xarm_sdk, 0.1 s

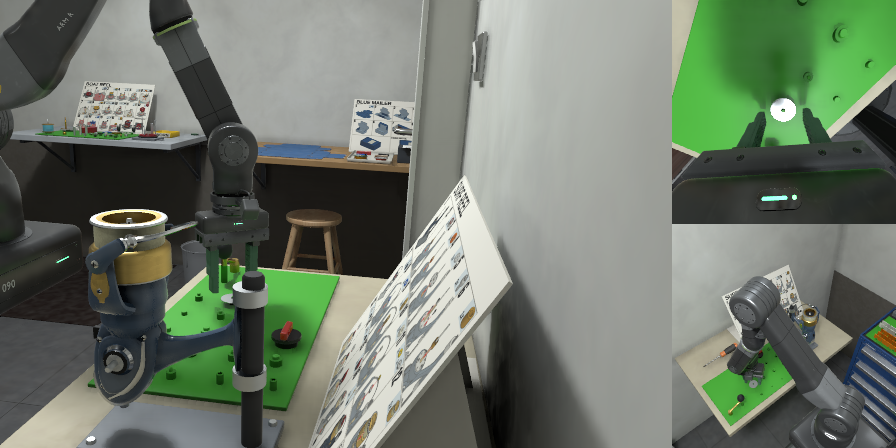R 459 85 39, 0 0 -100, -76 -65 0, 53. Base. Camera 747 -768 373, -13 96 -25, 99 15 5
arm.set_servo_cartesian([459.0, 85.4, 38.8, 179.9, 0.0, -49.3])
arm.set_gripper_position(409)
base.move(0.0, 0.0, 0.0)

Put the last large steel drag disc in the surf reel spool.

arm.set_servo_cartesian([459.1, 86.5, 27.1, 180.0, 0.0, -49.3])
base.move(-0.1, 0.0, 0.0)
